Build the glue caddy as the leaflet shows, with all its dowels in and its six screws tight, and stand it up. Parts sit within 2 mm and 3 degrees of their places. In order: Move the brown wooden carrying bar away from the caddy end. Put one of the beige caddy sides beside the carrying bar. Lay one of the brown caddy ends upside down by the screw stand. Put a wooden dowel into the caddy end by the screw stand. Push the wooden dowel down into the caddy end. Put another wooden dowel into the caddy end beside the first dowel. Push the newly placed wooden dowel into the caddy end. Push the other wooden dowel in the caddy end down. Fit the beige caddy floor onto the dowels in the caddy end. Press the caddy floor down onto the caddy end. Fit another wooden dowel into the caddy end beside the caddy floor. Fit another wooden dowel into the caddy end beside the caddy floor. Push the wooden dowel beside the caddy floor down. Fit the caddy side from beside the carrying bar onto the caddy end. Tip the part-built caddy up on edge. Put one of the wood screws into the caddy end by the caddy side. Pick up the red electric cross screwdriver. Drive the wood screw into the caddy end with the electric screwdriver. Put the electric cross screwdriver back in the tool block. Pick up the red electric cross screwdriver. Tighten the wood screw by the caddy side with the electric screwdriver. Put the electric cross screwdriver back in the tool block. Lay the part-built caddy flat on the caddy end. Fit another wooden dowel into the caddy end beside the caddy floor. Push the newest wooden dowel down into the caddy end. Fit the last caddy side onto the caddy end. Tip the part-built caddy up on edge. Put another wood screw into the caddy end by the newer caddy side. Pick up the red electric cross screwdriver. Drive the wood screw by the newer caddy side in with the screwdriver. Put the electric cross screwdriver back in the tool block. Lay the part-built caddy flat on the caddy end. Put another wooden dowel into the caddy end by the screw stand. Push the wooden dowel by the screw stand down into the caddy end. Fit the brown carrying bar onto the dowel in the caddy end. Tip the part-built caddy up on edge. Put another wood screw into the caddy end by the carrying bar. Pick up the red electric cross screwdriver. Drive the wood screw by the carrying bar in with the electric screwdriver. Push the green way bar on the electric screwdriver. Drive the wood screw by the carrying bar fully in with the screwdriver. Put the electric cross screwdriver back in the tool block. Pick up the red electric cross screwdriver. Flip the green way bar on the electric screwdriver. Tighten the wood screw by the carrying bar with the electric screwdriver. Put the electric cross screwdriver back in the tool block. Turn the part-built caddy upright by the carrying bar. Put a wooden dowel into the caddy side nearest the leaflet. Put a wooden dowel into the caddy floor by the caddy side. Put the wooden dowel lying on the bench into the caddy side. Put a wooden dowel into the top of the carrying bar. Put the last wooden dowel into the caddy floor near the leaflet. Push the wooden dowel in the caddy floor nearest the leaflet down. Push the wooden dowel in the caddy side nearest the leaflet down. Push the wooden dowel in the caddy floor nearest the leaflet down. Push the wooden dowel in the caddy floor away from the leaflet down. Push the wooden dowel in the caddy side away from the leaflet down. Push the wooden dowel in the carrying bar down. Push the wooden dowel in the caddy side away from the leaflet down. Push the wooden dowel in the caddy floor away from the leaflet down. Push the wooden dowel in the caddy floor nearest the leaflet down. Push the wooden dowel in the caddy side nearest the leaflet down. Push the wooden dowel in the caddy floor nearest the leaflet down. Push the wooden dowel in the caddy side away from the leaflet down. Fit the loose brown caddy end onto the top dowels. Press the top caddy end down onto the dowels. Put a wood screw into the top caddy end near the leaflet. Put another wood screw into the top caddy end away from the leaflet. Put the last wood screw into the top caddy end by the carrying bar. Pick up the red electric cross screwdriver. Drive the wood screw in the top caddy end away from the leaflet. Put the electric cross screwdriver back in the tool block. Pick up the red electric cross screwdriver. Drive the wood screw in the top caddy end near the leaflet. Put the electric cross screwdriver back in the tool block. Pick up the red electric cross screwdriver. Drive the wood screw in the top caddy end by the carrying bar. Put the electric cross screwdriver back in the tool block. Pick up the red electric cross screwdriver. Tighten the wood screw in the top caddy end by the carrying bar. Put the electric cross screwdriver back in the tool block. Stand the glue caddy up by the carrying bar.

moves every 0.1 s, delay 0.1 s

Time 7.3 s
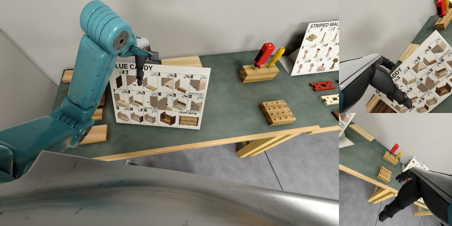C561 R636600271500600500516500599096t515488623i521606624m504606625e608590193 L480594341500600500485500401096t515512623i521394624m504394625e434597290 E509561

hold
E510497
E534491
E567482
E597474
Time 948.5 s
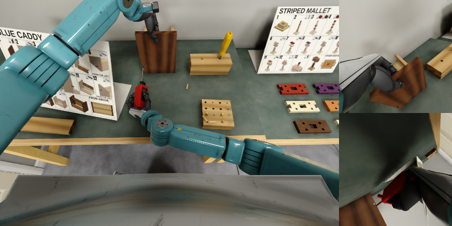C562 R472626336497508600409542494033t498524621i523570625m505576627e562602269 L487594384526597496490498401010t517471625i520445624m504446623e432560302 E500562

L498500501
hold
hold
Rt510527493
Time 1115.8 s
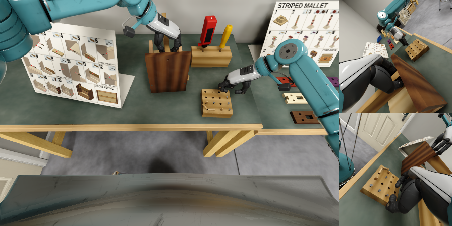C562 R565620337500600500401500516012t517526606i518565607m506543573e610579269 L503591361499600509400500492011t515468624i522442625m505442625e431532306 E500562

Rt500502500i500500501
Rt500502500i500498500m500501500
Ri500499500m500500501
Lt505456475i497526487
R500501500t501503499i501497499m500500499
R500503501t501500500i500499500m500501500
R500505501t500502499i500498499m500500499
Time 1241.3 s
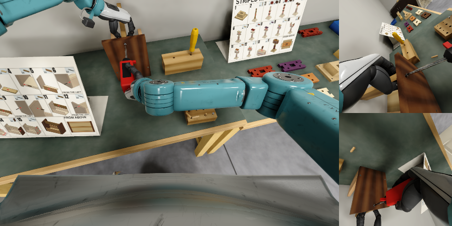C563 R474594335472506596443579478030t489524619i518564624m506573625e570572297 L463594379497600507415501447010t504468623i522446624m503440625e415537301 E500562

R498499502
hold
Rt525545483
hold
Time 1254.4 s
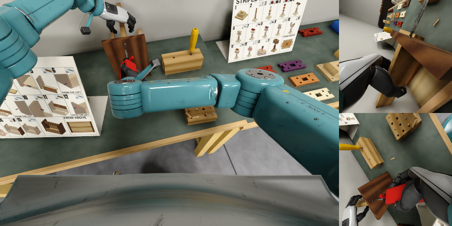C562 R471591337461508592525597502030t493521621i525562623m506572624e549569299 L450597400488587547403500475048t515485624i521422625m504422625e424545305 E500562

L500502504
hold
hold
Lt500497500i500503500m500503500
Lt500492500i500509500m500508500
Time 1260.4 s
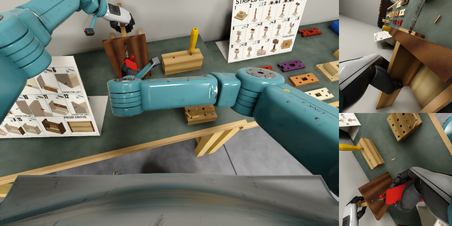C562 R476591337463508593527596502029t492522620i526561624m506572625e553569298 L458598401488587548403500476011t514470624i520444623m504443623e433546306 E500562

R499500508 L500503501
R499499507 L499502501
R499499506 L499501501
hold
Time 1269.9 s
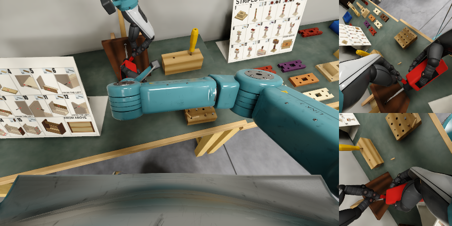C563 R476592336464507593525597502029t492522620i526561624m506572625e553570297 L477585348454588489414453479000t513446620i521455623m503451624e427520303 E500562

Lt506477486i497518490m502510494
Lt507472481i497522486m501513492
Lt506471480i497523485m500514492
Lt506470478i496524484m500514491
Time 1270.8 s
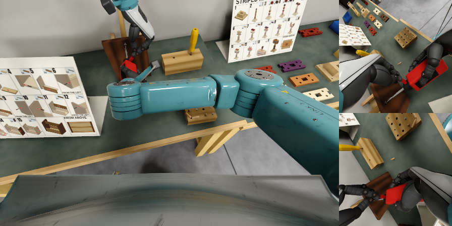C563 R476592336464507593525597502029t492522620i526561624m506572625e553570297 L477585348454588489414453479000t514445619i521456623m504451624e427520303 E500562

Lt506476484i497518489
Lt506475483i497518489m500512493
Lt506471479i497521486m500514491
Lt507470477i497522485
Li497523485
Lt507470477m501514491
L499502500
L498503500t507472480i497521487m501513492
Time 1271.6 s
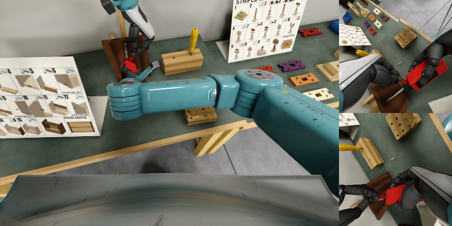C563 R476592336464507593525597502029t492522620i526561624m506573625e553570297 L477585348454588489414453479000t514444619i521456622m504452624e426520303 E500562

L497504500t507475483i497520488m502512493
L498504501t507476484i497519489
L498505501t506477485i497518489m502511494
L498505501t506480488i498516491m502509495
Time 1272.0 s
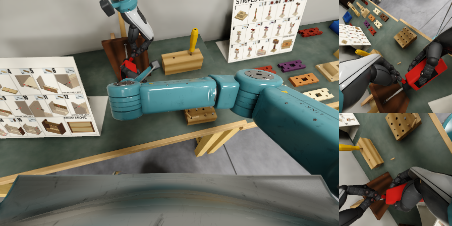C563 R476592336464507593525597502029t492522620i526561624m506573625e553570297 L476585348454588489414453479000t513444619i521456623m503452624e426521303 E500562

Lt506483490i498514493m502508496
Lt506484491i498513493m502507496
Lt505487493i498512494m502506497
Lt505488494i499511494m502505497
Lt505487493i498511494m502506496
Lt505486492i498512493m502506496
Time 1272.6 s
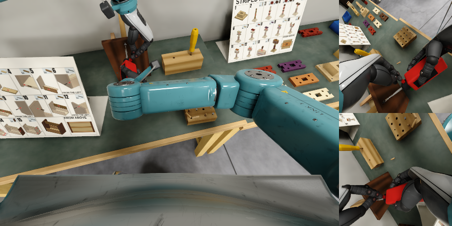C563 R476592336464507593525597502029t492522620i526561624m506573625e553570297 L476587348454588489414453479000t513444619i521455623m502452624e425521303 E500562

Lt506480488i498517491m502509495
Lt507478486i497518490m503510494
Lt506481488i498515491m503508495
Lt505487493i498512494m502506497
Lt506481488i498516491m502508495
Lt507472479i497522486m501513492
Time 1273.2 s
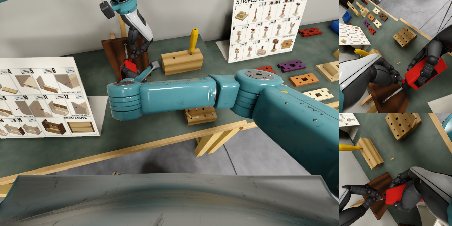C563 R476592336464507593525597502029t492522620i526561624m506573625e553570297 L476587348454588489414453479000t514444619i521456623m504452624e425521303 E500562

Lt506477484i497519488m501511493
Lt506474482i497521487m501512493
Lt506476483i497519488m501511493
Lt506478486i497517490m501510494
Lt506480487i498516490m501509494
Lt506479486i497517490
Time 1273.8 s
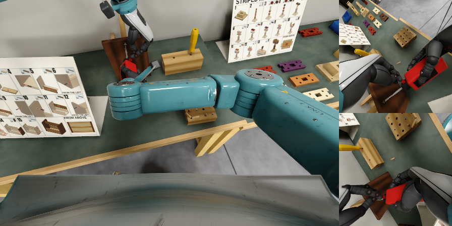C563 R476592336464507593525597502029t492522620i526561624m506573625e553570297 L476587348454588489414453479000t514443619i521457622m504453624e425521303 E500562

Lt506476483i497519488m501511493
Lt507471478i497522485m500512492
L501499501t505478485i497517489m500509494
L504496501t504496498i499504498m501502499
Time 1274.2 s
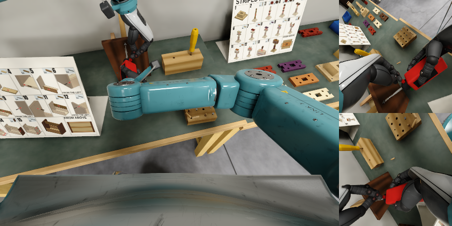C563 R476592336464507593525597502029t492522620i526561624m506573625e553570297 L476587348454588489414453479000t514442618i521458621m504453623e426521303 E500562

L506491502t501519505i501488503m500490501
L507488504t501523506i501484503m499488502
L507486504
L507487503m500490503
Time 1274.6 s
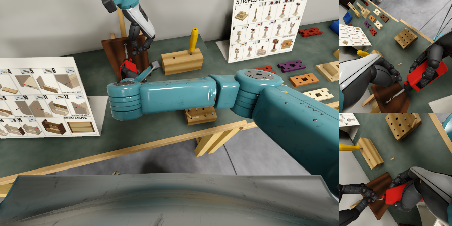C563 R476592336464507593525597502029t492522620i526561624m506573625e553570297 L478583348454588489414453479000t514443617i521456621m504450622e427520303 E500562

L505492502t501523508
hold
L500500501
hold
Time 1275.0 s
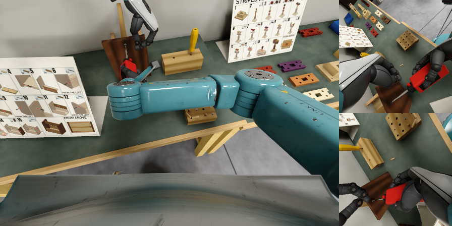C563 R476592336464507593525597502029t492522620i526561624m506573625e553570297 L480579349454588489414453479000t514443616i521455620m504449622e430519304 E500562

hold
R500498509
R500497513
R500497516t526546482
R500497519
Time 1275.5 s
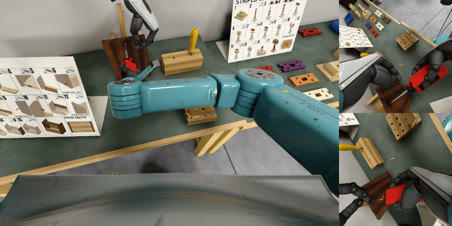C563 R476591336463507593524597502031t495521621i526563624m505572625e553569297 L480579349454588489414453479000t514443616i521455620m504449622e429518304 E500562

R500498520
R500500521
Rt516549479i494475489
R500502522
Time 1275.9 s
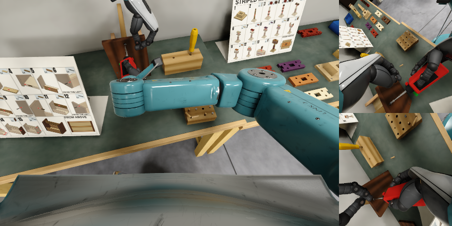C562 R475590337462506592522598503033t506520623i527566625m504571625e554570298 L480579349454588490414453479000t514443616i521455620m504449622e429519305 E500562

hold
hold
Ri493486493
hold
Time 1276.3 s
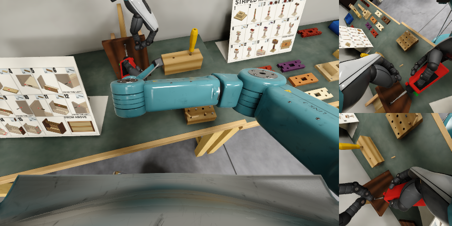C562 R476590337462505592522598504028t504521623i527556622m503572625e554570299 L480579349454588490414453479000t514443616i521455620m504449622e429519305 E500562

hold
Rt516548480i495484493
R496504522498502497500
hold
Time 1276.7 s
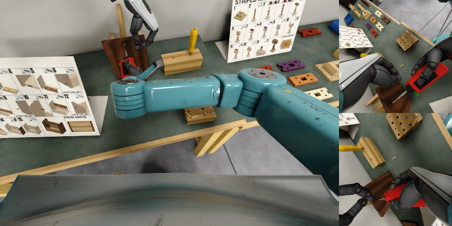C562 R476589338464503593522598505029t503521623i523558623m503571625e554570299 L480579349454588490414453479000t514443616i521455620m504449622e429519305 E500562

R498503505499500500500
hold
Rt516547480i498482490
hold
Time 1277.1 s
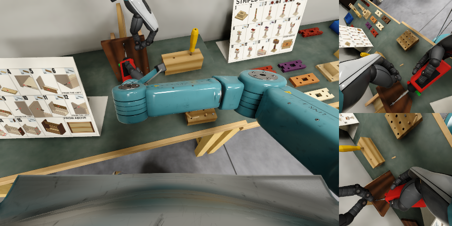C563 R477589335464501593520598506029t504521623i522558623m503572625e555570297 L480579349454588489414453479000t514443616i521455620m504449622e429518303 E500562

hold
Ri497484492
hold
hold
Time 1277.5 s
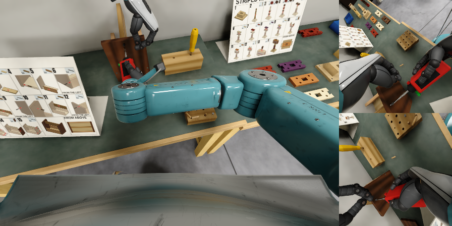C563 R477589336464502593520598506028t504521623i522557622m503572625e555570297 L480579349454588489414453479000t514443616i521455620m504449622e429518304 E500562

hold
hold
hold
R498502508
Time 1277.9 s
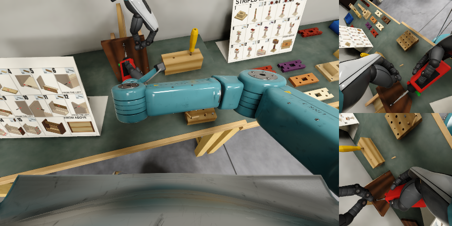C563 R477589336464502593520598506028t504521623i522557622m503572625e555570297 L480579349454588489414453479000t514443616i521455620m504449622e429518304 E500562

hold
hold
hold
hold
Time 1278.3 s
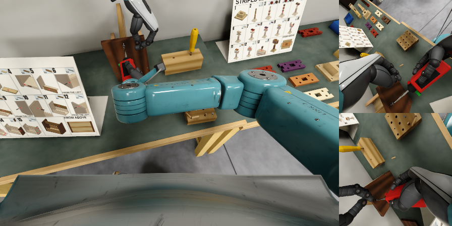C563 R477589336464502593520598506028t504521623i522557622m503572625e555570297 L480579349454588489414453479000t514443616i521455620m504449622e429518304 E500562

hold
hold
hold
hold
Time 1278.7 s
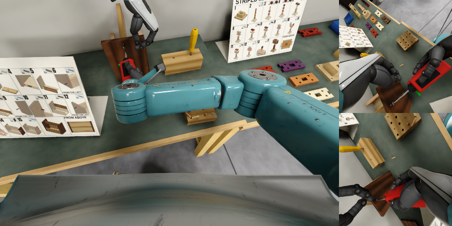C563 R477589335464502593520598506028t504521623i522557622m503572625e555570297 L480579349454588489414453479000t514443616i521455620m504449622e429519304 E500562

hold
hold
hold
hold
